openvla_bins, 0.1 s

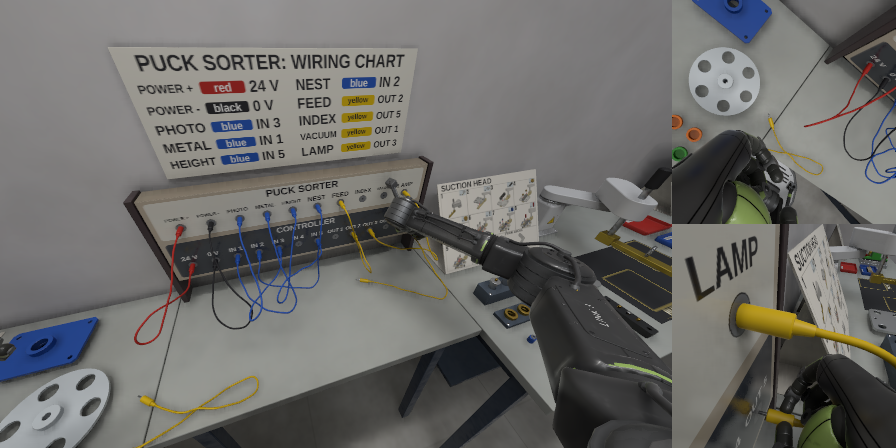R 229 20 786, -14 39 91, 96 -16 22, 0, tips 16 35 106, 19 56 108, 7 45 63, -10 43 56, -22 42 51. L -379 146 276, 85 27 46, 53 -53 -66, 14, tips 17 -26 107, 17 -67 107, 6 -44 74, -10 -40 66, -21 -39 60. Base. Head -17 36. Camera 609, 0 -81 -59

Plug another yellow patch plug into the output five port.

128 128 128 128 128 128 0 128 128 128 128 128 128 128 128 128 128 128 128 128 128 128 128 128 128 128 128 128 36 128 128 128 128 128 128 128 128 128 128 128 128 128 128 128 128 128 128 128 128
